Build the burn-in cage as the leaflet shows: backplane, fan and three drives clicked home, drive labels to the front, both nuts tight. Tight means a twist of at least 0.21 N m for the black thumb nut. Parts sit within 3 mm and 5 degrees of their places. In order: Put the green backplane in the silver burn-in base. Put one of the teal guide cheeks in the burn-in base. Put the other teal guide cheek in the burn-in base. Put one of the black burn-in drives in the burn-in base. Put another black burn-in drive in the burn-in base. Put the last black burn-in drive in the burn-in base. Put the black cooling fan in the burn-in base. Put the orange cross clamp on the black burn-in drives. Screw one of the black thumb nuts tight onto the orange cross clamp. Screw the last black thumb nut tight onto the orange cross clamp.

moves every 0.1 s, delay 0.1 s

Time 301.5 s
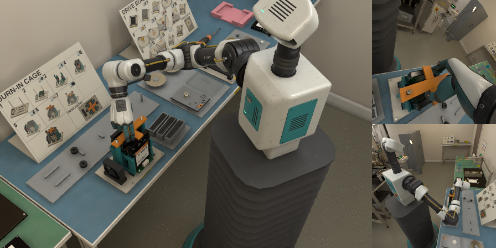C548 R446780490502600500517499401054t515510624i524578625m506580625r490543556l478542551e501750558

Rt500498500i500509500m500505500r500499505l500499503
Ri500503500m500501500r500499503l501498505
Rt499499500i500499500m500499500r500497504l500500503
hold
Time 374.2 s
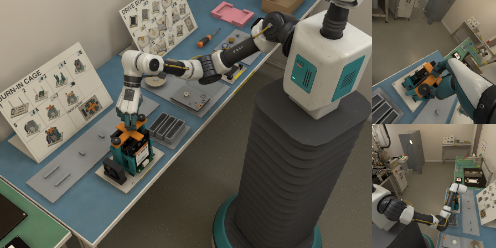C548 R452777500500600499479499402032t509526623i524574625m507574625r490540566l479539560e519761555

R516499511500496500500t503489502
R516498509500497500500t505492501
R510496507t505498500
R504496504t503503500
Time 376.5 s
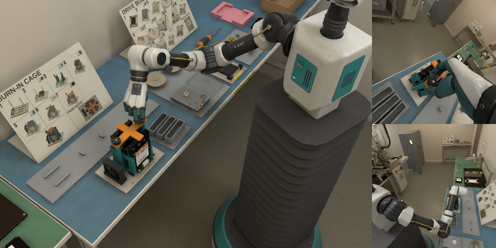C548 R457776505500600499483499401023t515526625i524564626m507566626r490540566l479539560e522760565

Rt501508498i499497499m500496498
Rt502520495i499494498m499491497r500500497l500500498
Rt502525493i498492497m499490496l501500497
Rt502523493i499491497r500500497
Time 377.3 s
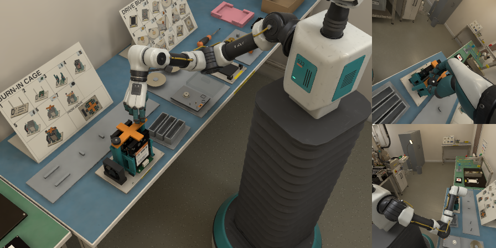C548 R457776505500600499483499401020t516528625i524562626m507565625r490540561l479540555e522760565

hold
Rr500501497l500501498
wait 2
Ri498491497r499501499l500501498
hold
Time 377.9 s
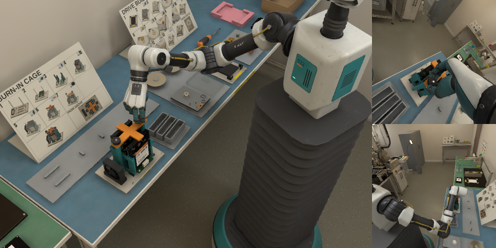C548 R457776505500600499483499401020t515528625i524562626m507565625r490541557l478541552e522760565

R501498498
Rr500502499
hold
Rt501525492i498490497m499489496
Rt502527490i498488496m499487495
Rt502530489i498487495m499486494
R501498499500505500500
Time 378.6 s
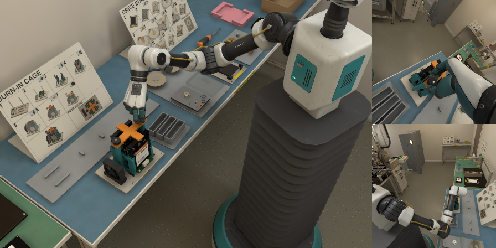C548 R457776504500600499483499401020t515528625i524561625m506564625r490543556l478542551e522760564

R501498499500510500500
R501498499500517500500
R500498499500522500500
R500498499500525500500
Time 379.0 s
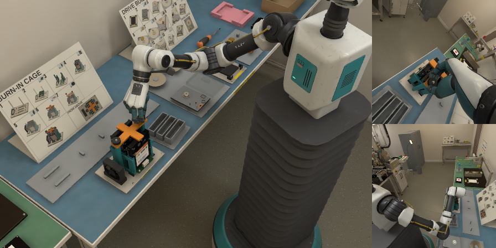C548 R457776504500600499462500407019t514528625i524561625m506564625r490543556l478542551e525762566

R500498499500525500500
R500498499500526500500
R500498499501526500500
R500498499501525500500
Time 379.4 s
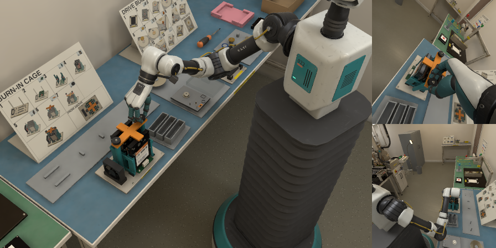C548 R457776504500600499435499424019t513528624i524561625m506565625r490543556l478542551e528766564

R500498500501523500500t506530489
R500498500500517501500
R500498500501511501500
R500498500501505500500t508530489m499485494
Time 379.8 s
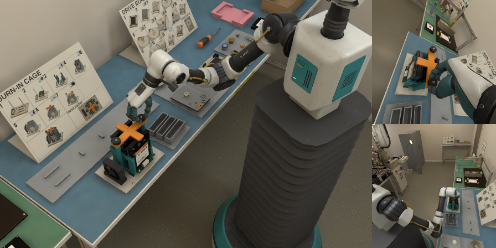C548 R457776504500600499416499445019t512528624i524560625m506565625r490543556l478542551e532772555

hold
hold
R500498500500503500500t509530489i497489496
R500498500500507500500
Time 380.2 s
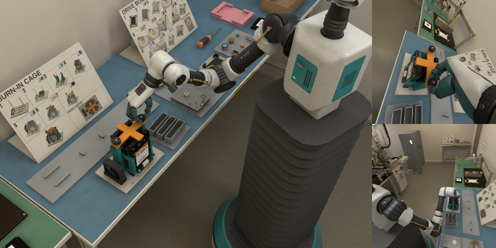C548 R457776504500600500415500448019t512528624i524560625m506565626r490543556l478542551e533772553

R500498500500513500500
R500498500501518500500
R500498500501519500500
R501498500501517500500
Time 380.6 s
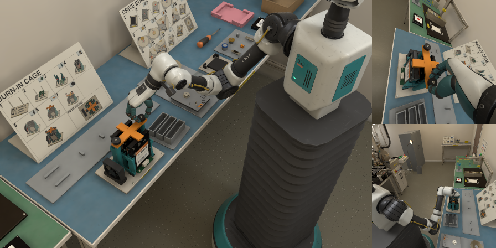C548 R457776504500600499405500468019t512528625i524561625m506565626r490543556l478542551e535775544

R501498501500513500500t510530488
R501498501500508500500
R501498501501504500500
hold
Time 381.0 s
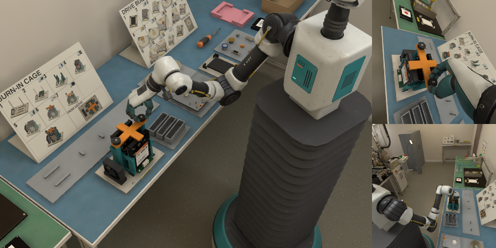C548 R457776504500600499402500480019t512529624i524561625m507565626r490543556l478542551e536776539

hold
R501498501500504500500
R501498501500508500500
R501498501500514500500t511530488m499484493
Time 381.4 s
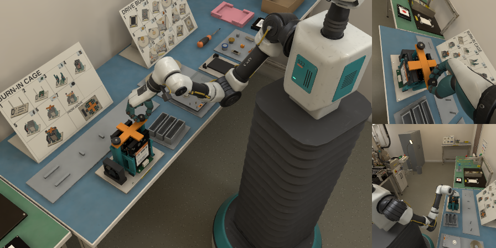C548 R457776504500600499401500483019t512529624i524561625m507565626r490543556l478542551e537776538

R501498501501518500500
R501498501501519500500
R501498501501517500500
R501498502500513500500
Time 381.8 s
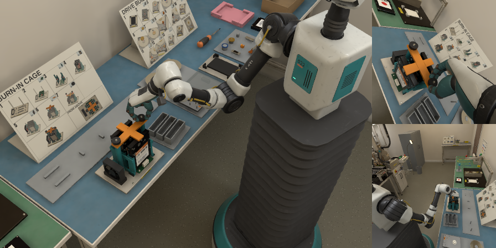C548 R456776504500600499400500508019t513529624i524560625m507566626r490543556l478542551e539777528

R501498502500509500500
Rt513530488m498482492
hold
hold
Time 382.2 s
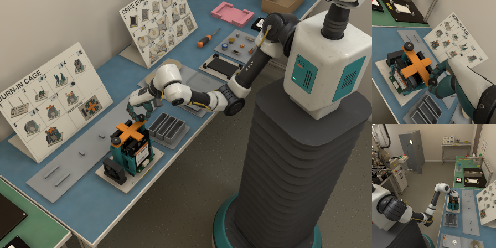C548 R456776504500600499401500515019t513529624i524560625m507566626r490543556l478542551e539776526

R501498502501505500500
R501498502501509500500
R501498502501514500500
R501498502500518499500
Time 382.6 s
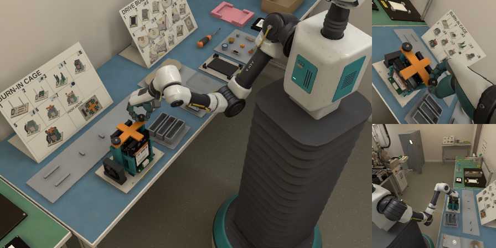C548 R456776504499600500403500525019t514529624i524560625m506566626r490543556l478542551e539776523

R501498502500520499500
R502498502500518500500
R502498502501514500500
R501498502501509500500
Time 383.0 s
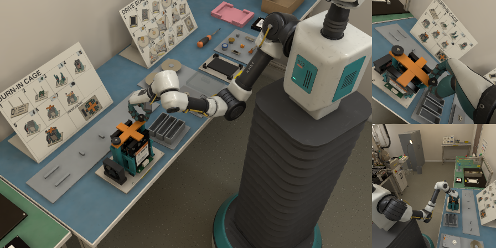C548 R456776504500600499411500546019t512529624i525560625m505566626r490543556l478542551e538774518

R502498502501506500500t515530488i497488495
R502498503
Rt501524491i497489496m500480492
Rt490512495i498492497m500484494
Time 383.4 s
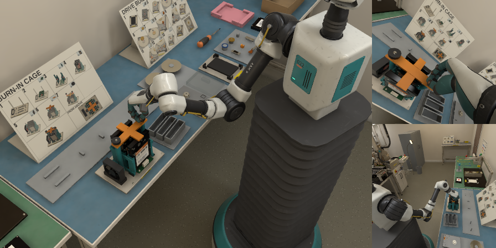C548 R455777504499600500413499550000t529548618i524556623m505563625r490543556l478542551e538774517

Ri498491497
R507498501500497499500t491504498i499493497m500489495r500500501l500500501
R507498502500492499500t489492503i500502500m501497498r500498503l501499503
R507498502500486499500t490477506i501512501m501506499r500498505l501498507
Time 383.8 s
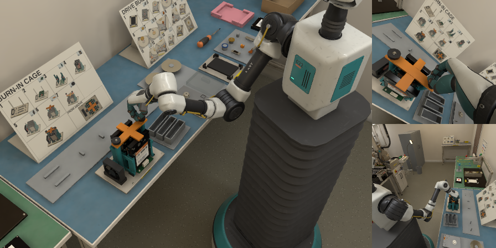C548 R455776504499600499412500548000t529550618i523557624m505562625r490543556l478542551e538774517

R507498501501481499500t489472507i501514501m501509500r500498508l500498504
R506499501501480499500t484467507i500511501m500510500l500499502
R505503501501483499500t485469505m500506501r500500504l500500502
R501503501500481500500t485479501m500502501r500500502
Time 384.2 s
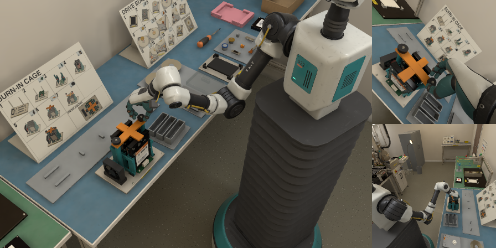C548 R457776505500600500403500524037t516519624i524571625m506573625r490540565l479539556e539776524

R499500499500476500500t497498500m500499500
R500499499500471500500t502507500l500500502
R502498498499469500500t505510500
R503498499499469500500
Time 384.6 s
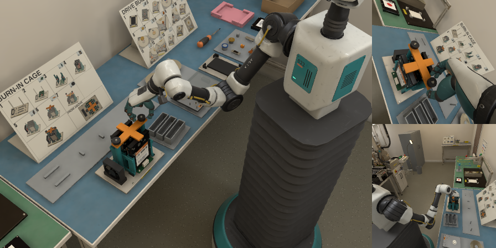C548 R456776504500600500400500492039t513518624i524571625m506572625r490540566l478540559e538776532

R503497499500471500500
R503498499500477500500
R502498499499484500500
R501498499499491500500
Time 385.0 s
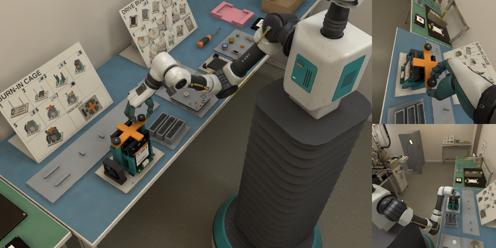C548 R457776504500600500411500455035t515522624i524571625m506572625r490540566l478540559e534774549

R501498499
hold
hold
hold
R500499501t500504500i500496500m500495500
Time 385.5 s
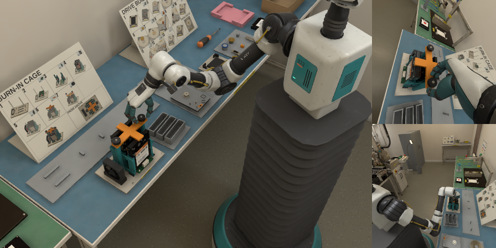C548 R457776504500600500412500452035t515522624i524571625m506572625r490540566l478540559e533773551

hold
Rt500504500i500496500m500495500
Rt500504500i500496500m500495500
R501498499t500504500i500496500m500495500
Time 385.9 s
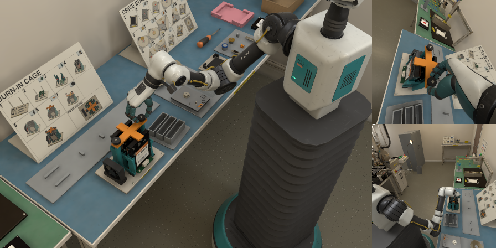C548 R456776505500600500412500452025t515526625i524566625m506566625r490540566l478540559e533773551

Rt500499500i500495500m500498500
Rt500507498i500498499m500497498
Rt502520494i499492497m500492496r500500498l501500498
Rt503531489i498488495m499487494r500500497
R501498500500502500500t502524492i498490497m500490496l501500497
R501497499500507500500m500490496r500500497
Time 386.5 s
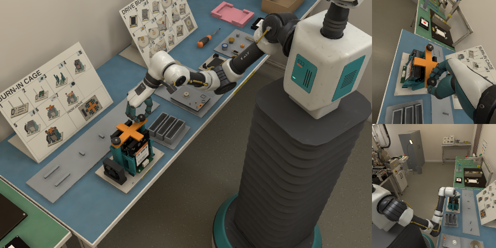C548 R456776505500600499412500452021t515528624i524564625m506564625r490540564l479540558e533773551

R501497499500513500500i498489497r500500497l500500498
R501498499500520500500t503522493r500500497l500500498
R500498499501524500500t505526491i498488496m499488495r500500497l500500498
R500498500501526500500t507529489i498487496m499486494r500500497l500501498
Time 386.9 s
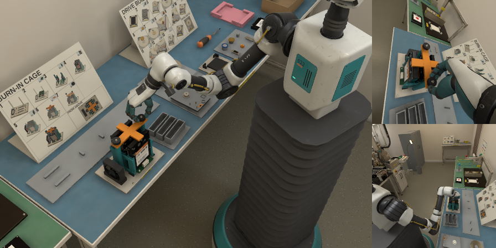C548 R456776505500600499404500472020t511528624i524564625m507564625r490540561l479540555e536776541

R500498500501526500500t510532487i498486495m499484493l500501498
R500498500501526500500r500501498l500501498
R500497500501525500500t514532487l500501498
R501497501500525500500t517532487i497489496
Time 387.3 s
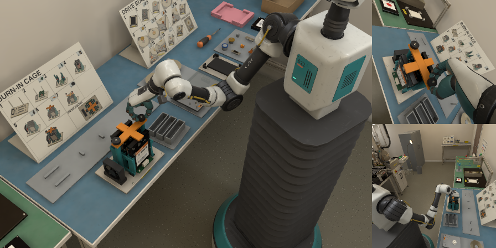C548 R456777504500600499400500507018t506529623i524561624m507564625r491540558l478541552e538776528

R501497501500521501500t519532487r499501499l500501499
R501497501501515500500t522532486m498483492
R501497500501509500500
R501497499t523532487i496486495m499486494r500502499
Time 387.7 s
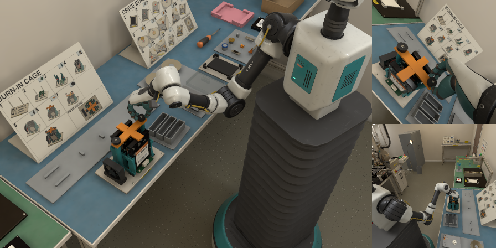C548 R456777505500600499405500530017t504530623i525562624m506563624r490541557l478542551e539776523

Ri497484494m500491496
hold
hold
R499498494499495500500t510516495i498491497m500496498
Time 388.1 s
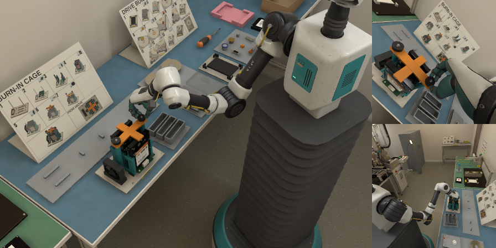C548 R457776506500600501406500534015t509531623i524564625m506558623r490543556l478542551e539775522

R499498494499489500500t499500500i499500500m499500500
R499498494499483500500t500498500i500502500m500502500
R500498494499480500500t500496500i500504500m500504500
R501498496500481500500t504492500i501508500m501509501r500499502l500499501
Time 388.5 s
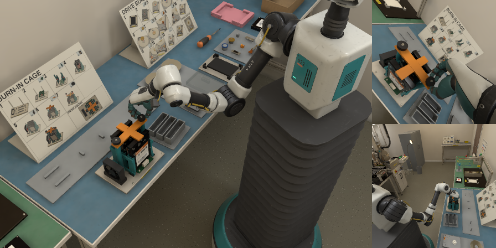C548 R456776505500600500402500518021t507527623i523566625m505561623r490543556l478542551e538776527

R501498497500482500500t507493500i500508500m501511501r500497504l501498505
R501499498499477500500t508494500i500503500m501511501r500499505l500499503
R502499500499472500500t504499501m500505501r500499503l501498504
R502499501500470500500t501501501m500500501r500500502l501498503
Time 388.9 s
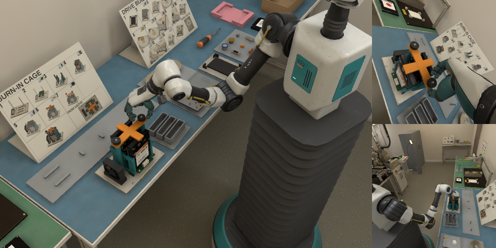C548 R456776504500600500401500488038t515520623i524573625m507573625r490541560l478540555e536776538

R502498500500471500500r500500502
R502498499499478500500r500500502l500500502
R503498498499486500500r500500502
R503499498500493500500r500500502l500500501
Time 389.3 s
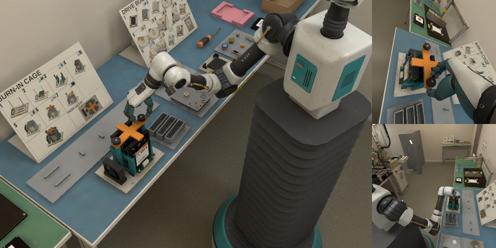C548 R456776505500600500411500455036t515521624i523572625m506572625r490541563l479539558e533773550

Rr500500502l500500502
Rr500500502
hold
hold
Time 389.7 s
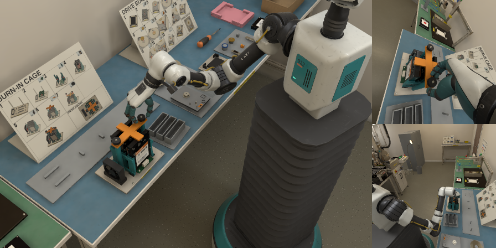C548 R456776505500600500412500452036t515521624i523572625m506572625r490541566l478539560e533773551

hold
Rt500505500i500496500m500495500
R501498499
Rt500505500i500496500m500495500
Rt500505500i500496500m500495500
